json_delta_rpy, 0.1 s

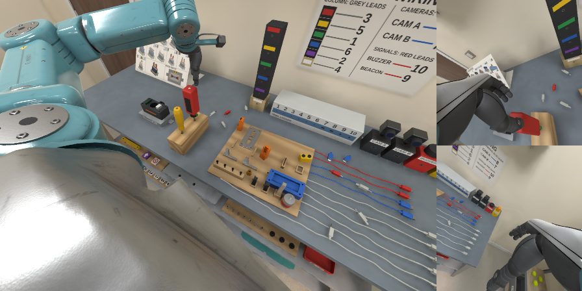R 369 -448 405, 0 0 -100, 100 0 0, 96, tips 15 -12 123, 21 106 124, 4 106 125. L 423 485 267, -2 1 -100, -64 -77 0, 50, tips 15 -14 124, 21 -80 125, 4 -79 125. Base. Head 45 52. Camera 97 53 572, 43 43 -79, 71 -71 0

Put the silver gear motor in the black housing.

{"left": {"position": {"x": 5.0, "y": -22.5, "z": -0.7}, "rotation": {"roll": 0.1, "pitch": -0.2, "yaw": -4.3}}}
